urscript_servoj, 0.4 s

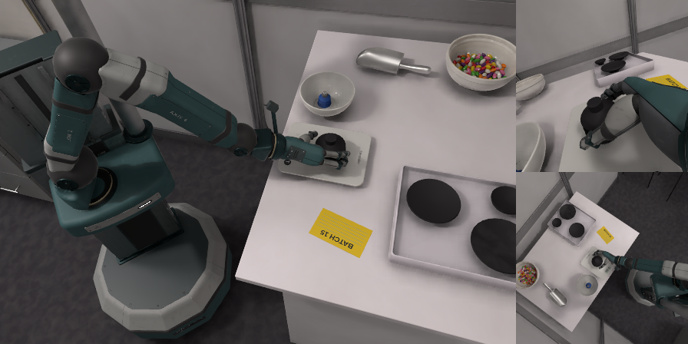R joints -64 23 117 -25 69, 306 585 908, -23 81 -54, 96 27 0, 88, tips 15 -4 125, 21 98 125, 4 99 125. Torso joints 480. Camera 796 210 1711, -53 19 -83, 47 88 -10
servoj([-1.1137, 0.4100, 2.0500, -0.4438, 1.2062])
rq_move(22)
set_thumb([0.015, -0.004, 0.125])
set_index([0.021, 0.098, 0.125])
set_middle([0.004, 0.099, 0.125])
set_torso([0.480])

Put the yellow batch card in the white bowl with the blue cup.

servoj([-1.1136, 0.4168, 2.0538, -0.4545, 1.2062])
set_thumb([0.015, -0.005, 0.124])
set_torso([0.512])
